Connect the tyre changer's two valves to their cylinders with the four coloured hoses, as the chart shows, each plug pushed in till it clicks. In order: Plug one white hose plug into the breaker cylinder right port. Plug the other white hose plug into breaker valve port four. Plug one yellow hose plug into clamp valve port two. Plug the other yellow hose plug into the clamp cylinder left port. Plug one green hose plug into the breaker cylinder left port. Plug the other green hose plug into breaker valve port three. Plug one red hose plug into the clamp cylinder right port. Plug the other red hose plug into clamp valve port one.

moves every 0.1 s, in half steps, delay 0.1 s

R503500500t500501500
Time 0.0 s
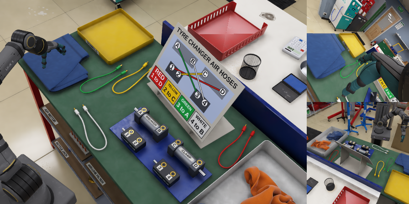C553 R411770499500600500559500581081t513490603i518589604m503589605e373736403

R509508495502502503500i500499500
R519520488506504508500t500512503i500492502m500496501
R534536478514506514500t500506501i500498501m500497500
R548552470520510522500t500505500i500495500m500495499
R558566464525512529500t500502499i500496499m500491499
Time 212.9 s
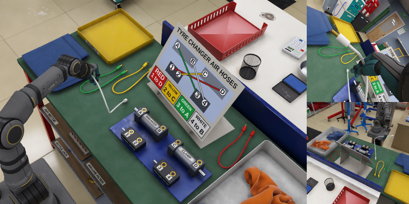C553 R453776475507600495548500588000t512543603i521538604m503537605e405722382

hold
hold
hold
R502512496501502502500
R503528490501506502500
R502548483502512503500e503496490
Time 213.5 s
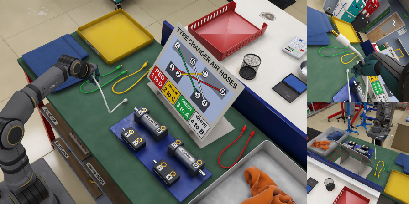C553 R453776475507600496548500588000t512543603i521538604m503537605e405722382

R501564476502518503500
R500574472502520503500
R499580470502522503500
R499582473504522505500
R499582476504522505500
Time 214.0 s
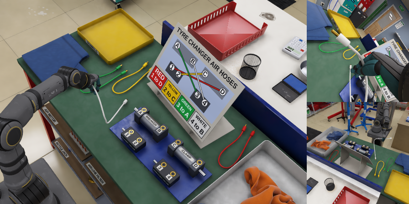C553 R452788471505600497557500582000t512543603i521538604m503537605e404722381

R501582479504522505500
R504582482504522505500
R505584483504522505500
R506586485504522505500
R507586487502518503500
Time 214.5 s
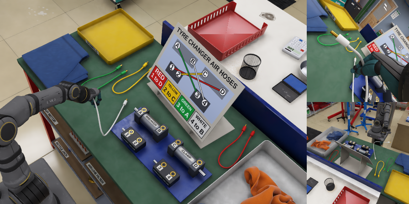C553 R452805467501600499570500572000t512543603i521538604m503537605e397725387

R509586488502514503500
R508586491
R508582491
R507574492
R505560496
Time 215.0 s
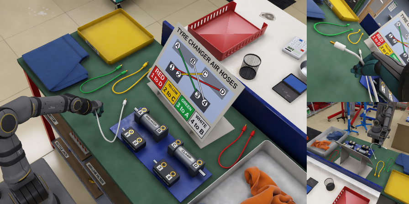C553 R453821465500600500575501566000t512543603i521538604m503537605e397728395

R503538498
hold
hold
R502502499
hold
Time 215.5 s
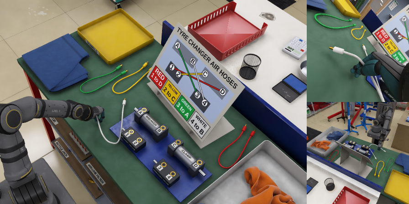C553 R454828465499600500575500566000t512543603i521538604m503537605e398731399

hold
hold
R502500499t502510496m501497498
Rt501500500i497501500m500504500
Rt500480502i498517503m499520502
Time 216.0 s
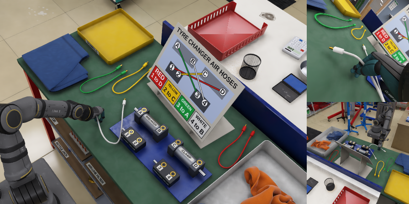C553 R453829465499600500575500566000t512543604i521538604m503537605e398731399

R502500499t501470502i498528502m500531501
Rt501467501i500527501m500526501
Ri499520498m502517499
hold
hold
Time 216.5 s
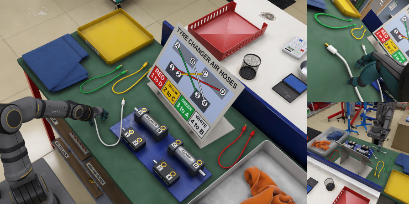C553 R453829465499600500575500566045t513511605i519568606m503568606e398731399

hold
hold
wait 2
R502486499500502500500
R502474499500504500500
R503458500503510500500
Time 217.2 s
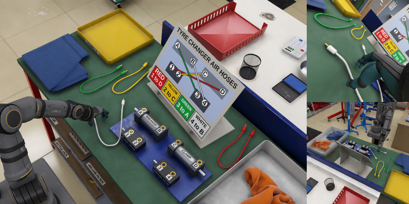C553 R453828465499600500575500566050t513508605i518570606m504570605e398731399

R504450502506516501500
R512454509508524501500
R520466515510532500500t500503500i500498500m500497500
R532476528511536501500t500508500i500492500m500491500
R543482538511538501500t500512500i500489500m500488500
